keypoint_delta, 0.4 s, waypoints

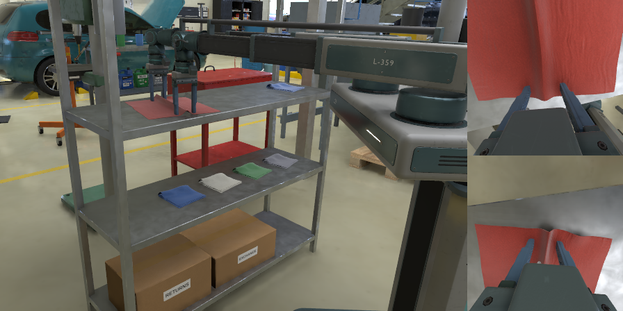R -299 317 1532, 0 100 -1, 86 0 52, 42. L -165 317 1320, 0 100 0, 85 0 53, 57. Camera 1280, 1 34 94, 100 -3 0

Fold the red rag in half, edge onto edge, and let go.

R497501500515500510483500491 L500501498484500491513499508
